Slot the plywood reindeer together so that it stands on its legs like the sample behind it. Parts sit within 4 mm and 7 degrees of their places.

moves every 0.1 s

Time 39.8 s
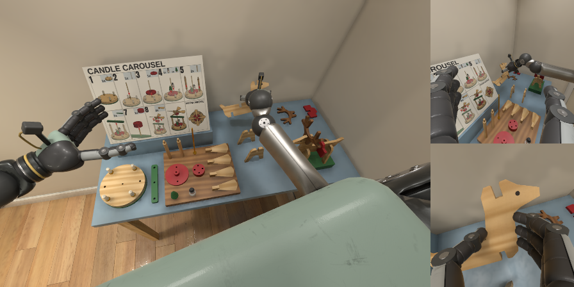C556 R540643405512561579599493490042t500468644i523524646m500527646r477529646e572627284 L435588321573507568568505427126t500576645i523426647m500426647r477426647e395622209

R490455470515486502500e518506459
R492452466513484503500e510507454
R492452465512484503500e505506456
R493455466511484503500e505503463
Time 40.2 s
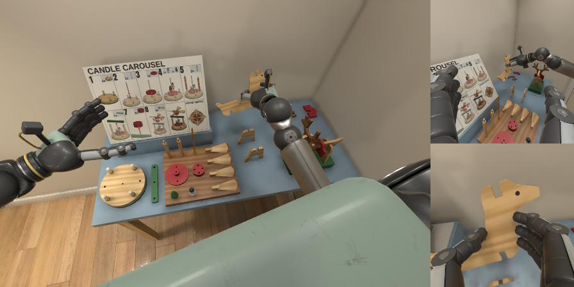C556 R536622392490545589599497513042t500468644i523524646m500527646r477529646e578630266 L435588321573507568568505427126t500576645i523426647m500426647r477426647e395622210

R494460470509485503500e510498474
R495470477507488502500e514495486
R497481484504492502500
R498489491502495501500
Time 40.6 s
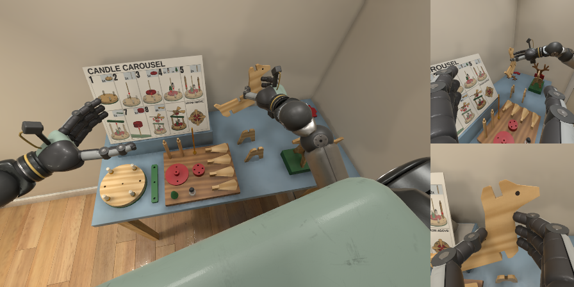C556 R533611383475536590596498527042t500468644i523524646m500527646r477529646e583628258 L435588321573507568568505427126t500576645i523426647m500426647r477426647e395622210

hold
hold
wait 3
R501499499
R502499499
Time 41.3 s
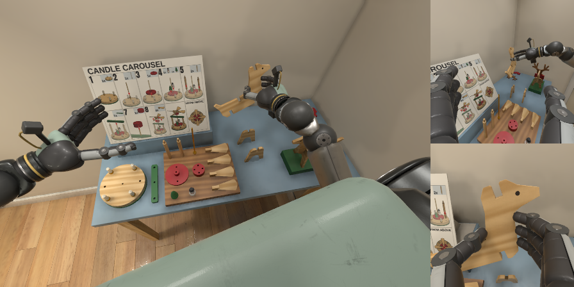C556 R533610383474536590596498528042t500468644i523524646m500527646r477529646e584628258 L435588321573507568568505427126t500576645i523426647m500426647r477426647e395622210

hold
hold
R500499499
B500496501
B501487503
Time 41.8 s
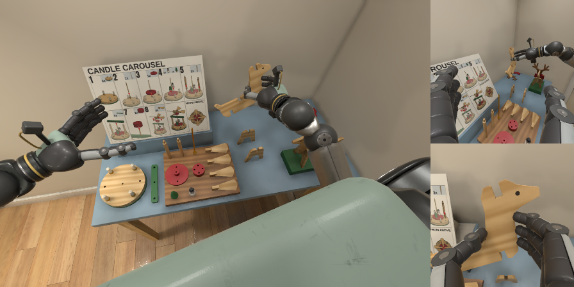C556 R534610383474536590596498528042t500468644i523524646m500527646r477529646e585628258 L435588321573507568568505427126t500576645i523426647m500426647r477426647e395622210

B502474505
R505500501500500501500 B503462507
B504452509
B505445511
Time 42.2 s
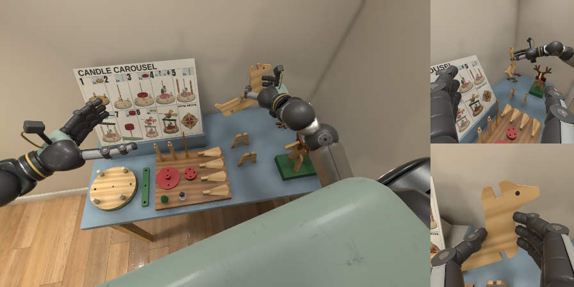C556 R534610383474536590596498528042t500468644i523524646m500527646r477529646e586628259 L436588322573507568568505427126t500576645i523426647m500426647r477426647e396622210

B506438512
B506437512
B505439512
B505443511
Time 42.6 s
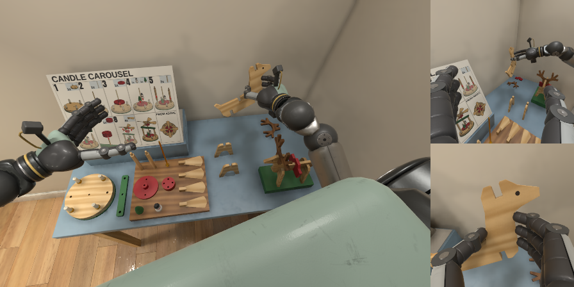C556 R533610383474536590596498528042t500468644i523524646m500527646r477529646e584628258 L434588321573507568568505427126t500576645i523426647m500426647r477426647e394622209

B504449510
B503457509
B502468507
R497498497 B502480504
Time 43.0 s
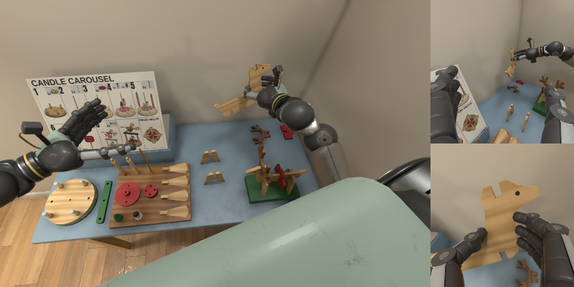C556 R533610382474536590596499529042t500468644i523524646m500527646r477529646e583628258 L434588321573507568568506427126t500576645i523426647m500426647r477426647e393622209

hold
hold
hold
hold
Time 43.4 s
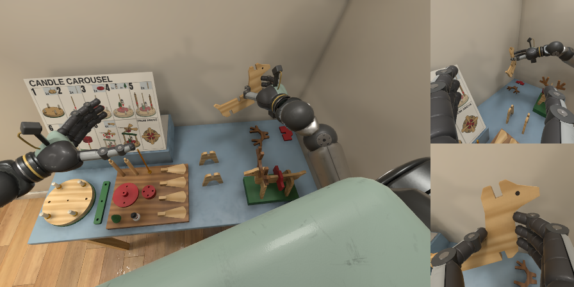C556 R533610382474536590596498529042t500468644i523524646m500527646r477529646e585628258 L434589321573507569568505427126t500576645i523426647m500426647r477426647e395622209

hold
hold
hold
hold
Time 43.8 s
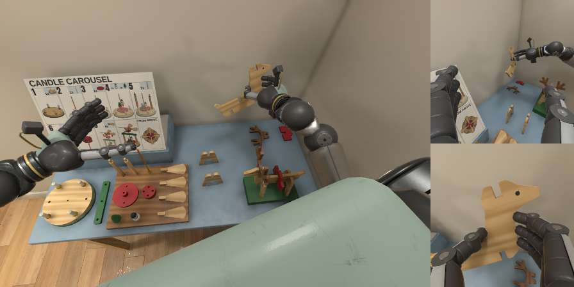C556 R533610383474536590596498528042t500468644i523524646m500527646r477529646e584628258 L435588321573507568568505427126t500576645i523426647m500426647r477426647e394622209

hold
R494504500500499503500
R489510503499497506500
R482517507498493510500
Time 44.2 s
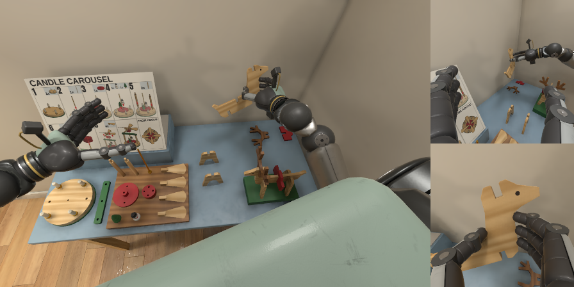C556 R531613384471535589595503530042t500468644i523524646m500527646r477529646e583628258 L435588321573507568568505427126t500576645i523426647m500426647r477426647e395622210

R475522509497489514500
R471525508497485516500
R470524505497481517500
R470522500497478516500
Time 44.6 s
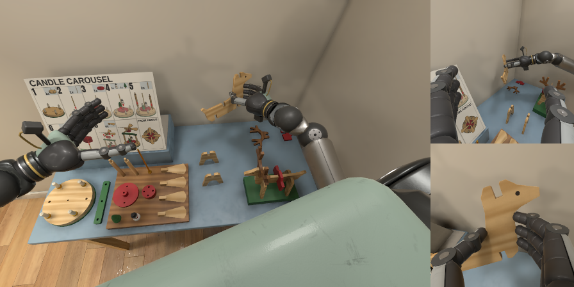C556 R518623387445529578584524549042t500468644i523524646m500527646r477529646e583628263 L435588321573507568568505427126t500576645i523426647m500426647r477426647e395622210

R471520494498475516500
R471519487500474515500
R471518481502474514500t500530490m500482494
R472518475504474512500
